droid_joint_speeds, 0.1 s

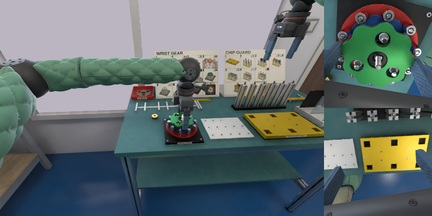R joints -3 115 16 98 117 -97 14, 613 -643 298, 0 0 -100, 0 -100 0, 110. L joints 99 9 -89 107 99 -90 -2, 578 -218 72, 0 0 -100, -98 17 0, 104. Torso joints 445. Base. Camera 147 -27 424, 82 -19 -54, -23 -97 0

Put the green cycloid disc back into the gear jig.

[0.00, 0.00, 0.00, 0.00, 0.00, 0.00, 0.00, 0.00, -0.03, 0.00, -0.02, 0.02, -0.04, 0.02, 0.01, 0.16, 0.000, 0.000, 0.000, 0.00]
